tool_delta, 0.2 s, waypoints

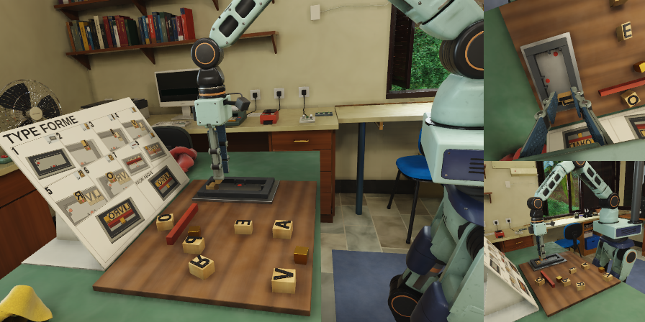R -78 278 761, 0 100 0, -25 0 -97, 33. Base. Camera 1241, -3 33 94, 100 9 0

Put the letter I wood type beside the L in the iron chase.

R500500508500500500491 B500500500
